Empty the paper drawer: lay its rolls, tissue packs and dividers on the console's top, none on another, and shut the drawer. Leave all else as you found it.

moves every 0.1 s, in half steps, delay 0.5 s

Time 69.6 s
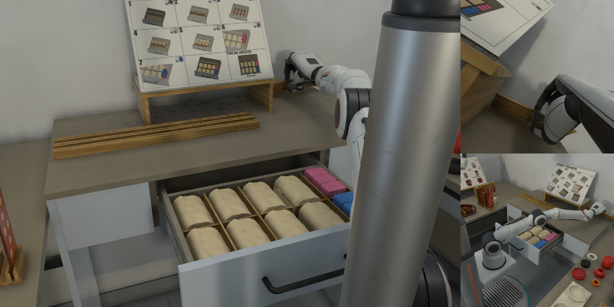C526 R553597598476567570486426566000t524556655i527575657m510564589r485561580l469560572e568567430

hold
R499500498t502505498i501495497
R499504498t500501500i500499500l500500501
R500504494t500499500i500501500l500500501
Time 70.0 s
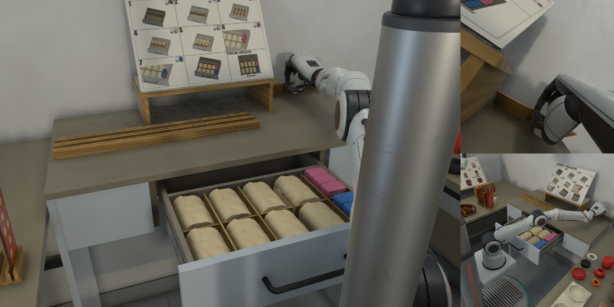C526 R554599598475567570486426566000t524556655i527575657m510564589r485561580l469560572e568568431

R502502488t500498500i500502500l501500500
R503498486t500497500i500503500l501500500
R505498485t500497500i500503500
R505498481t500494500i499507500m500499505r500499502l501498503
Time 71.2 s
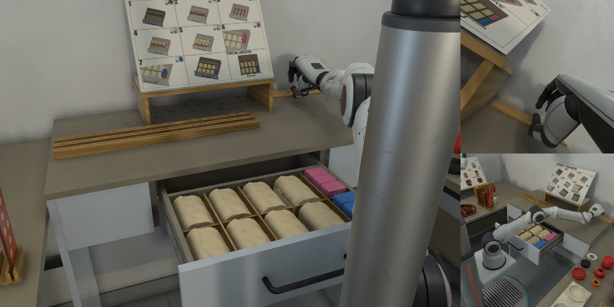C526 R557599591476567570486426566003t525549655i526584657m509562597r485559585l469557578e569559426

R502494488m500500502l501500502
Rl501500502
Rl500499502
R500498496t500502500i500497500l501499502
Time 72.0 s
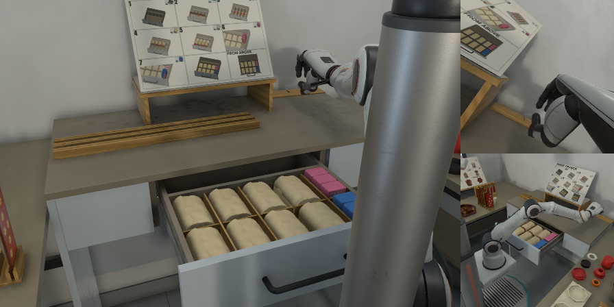C526 R561592579475567570487426566003t525549655i525585657m509561605r486557594l470557583e570544416

R487488419489484483500t500499500
R485488409488480481500t500499501r500500501
R486488405486478482500
R485486403484478481500
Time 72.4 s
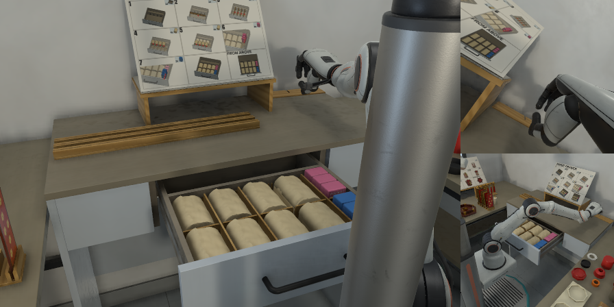C526 R560591576475569568482427567000t525551655i525583657m509561605r486557594l470556584e570542414

R485486403484478481500
R483488403484478481500
R481490404484478481500
R481494409484476482500
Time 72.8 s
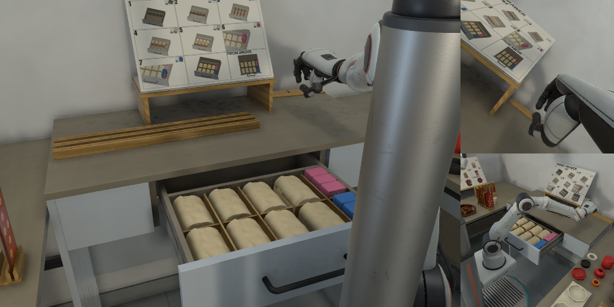C526 R558590557478576561466435568000t524551655i526583657m509562606r486557594l470556584e569532403

R477500410485472484500
R472504412487468484500
R466506414488466485500
R463508418487466488500
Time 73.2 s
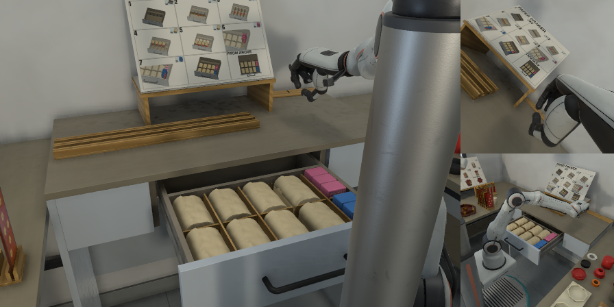C526 R555588536481584551447448567000t524551655i526583657m509562606r486557594l470556584e567523389

R463508418487466488500
R461510419486464486500
R462508420486466486500
R461510419487464488500
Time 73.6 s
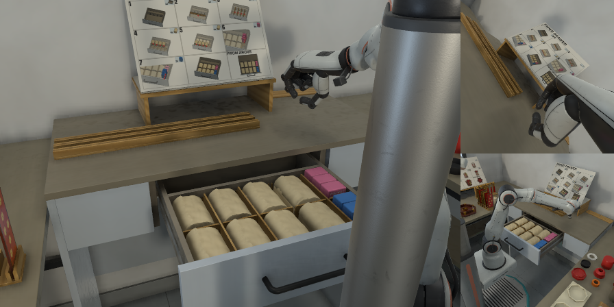C526 R549589516484590541428461557000t524551655i526583657m509562606r486557594l470556584e565518378

R461508419487464488500
R461510423487466488500
R462510420487466488500
R463510418487466488500
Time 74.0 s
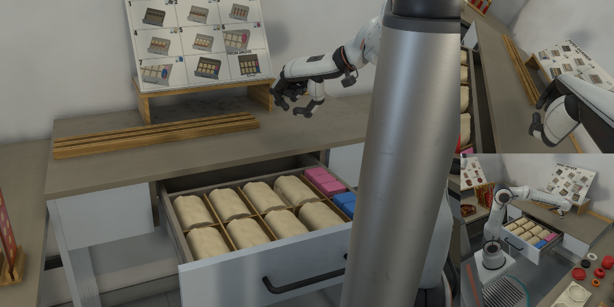C526 R541591498485594530412473540000t524551655i526583657m509562606r486557594l470556584e563516372

R462508416486466486500
R461510417486466486500
R459514419487466488500
R463522422487468490500
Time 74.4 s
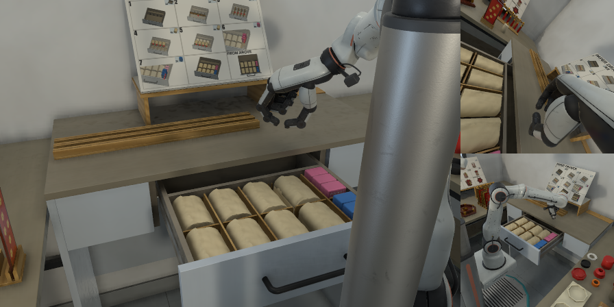C526 R533594480488597520403484518000t524551655i526583657m509562606r486557594l470556584e561515367

R465536423489470494500
R469548428490474496500
R472558436490478497500
R477562442493482498500
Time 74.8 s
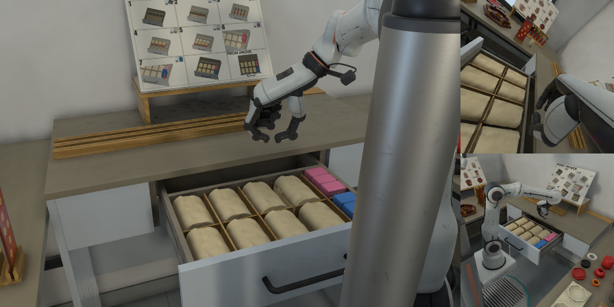C526 R525596461495599510400495494000t524551655i526583657m509562606r486557594l470556584e559514362

R484562459493488498500
R490556476496492500500
R496548491498496501500
R499538496
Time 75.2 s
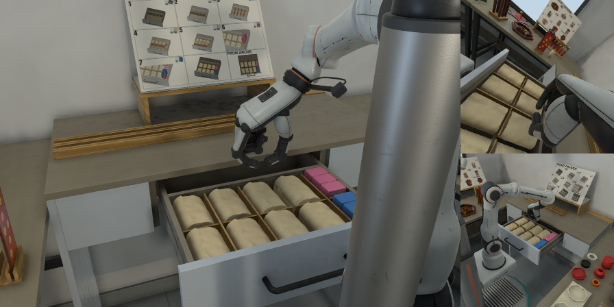C526 R518605445499600503404500473000t524551655i526583657m509562606r486557594l470556584e558513358

R500528500
R500516500
R499508498
hold
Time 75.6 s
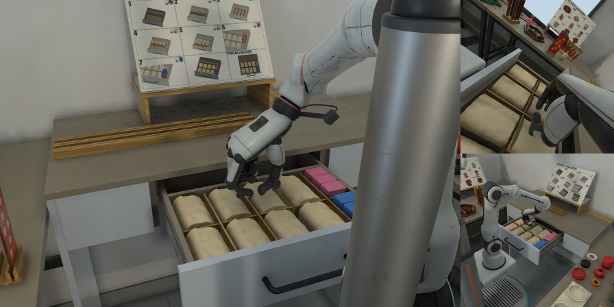C526 R515619437501600500406500465000t524551655i526583657m509562606r486557594l470556584e557514360

R502498499
hold
hold
hold
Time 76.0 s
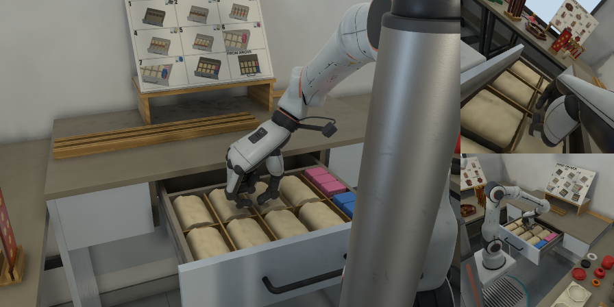C526 R515624437500600500406500465000t524551655i526583657m509562606r486557594l470556584e556514363

R500500500
hold
R502500499
R502500499
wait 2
R503500501
R505504502
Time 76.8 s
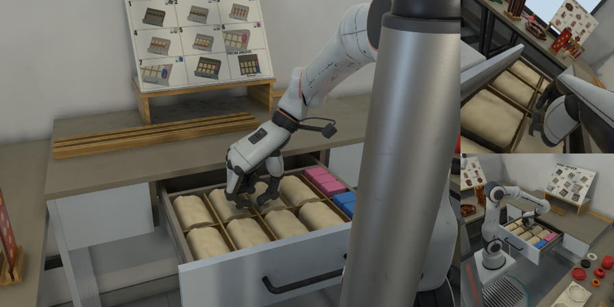C526 R515624437500600500406500465000t524551655i526583657m509562606r486557594l470556584e556514363

R505506502
R505506502
R505504502
R504504500503500501500
R502506499
R502506499
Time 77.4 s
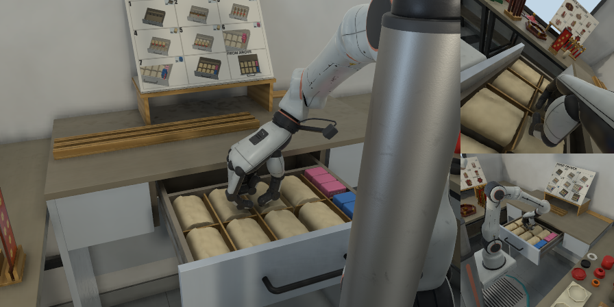C526 R516625438500600500406500465000t524551655i526583657m509562606r486557594l470556584e556514364

R500506500
R500506500
R499506498
R502506499
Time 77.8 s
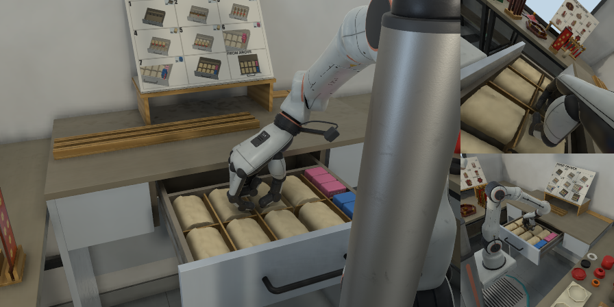C526 R516627438500600501406500465000t524551655i526583657m509562606r486557594l470556584e557514364

R502508499
R500508500
R500508500
R500508500i500499500
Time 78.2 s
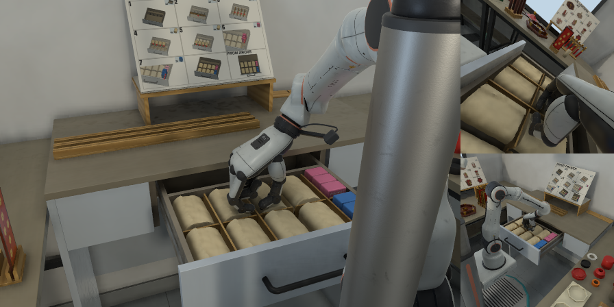C526 R516628438500600501406500465000t524551655i526583657m509562606r486557594l470556584e556514365

R500508500
R502498499
hold
hold
